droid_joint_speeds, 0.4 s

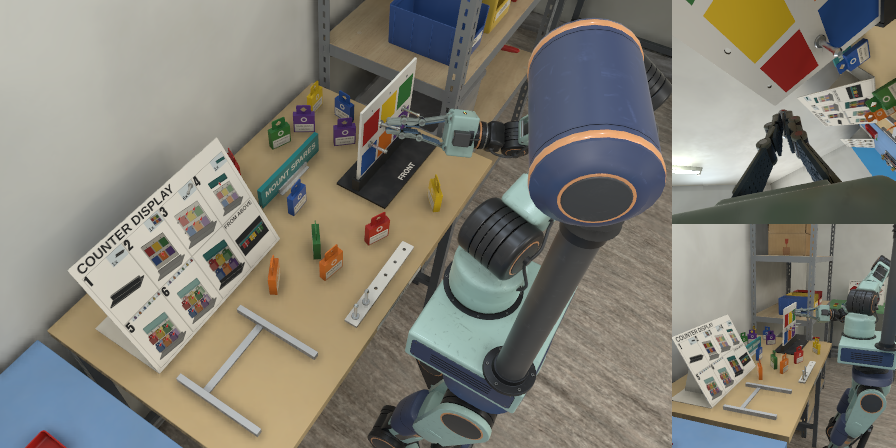R joints 107 63 37 114 56 72 -41, 376 -265 1068, 86 51 9, -14 41 -90, 6. Torso joints 416. Base. Camera -75 672 2018, 34 -52 -79, -84 -55 0

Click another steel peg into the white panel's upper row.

[-0.06, 0.41, 0.03, -0.27, 0.13, 0.12, -0.08, 1.00, 0.000, 0.000, 0.000, 0.000]
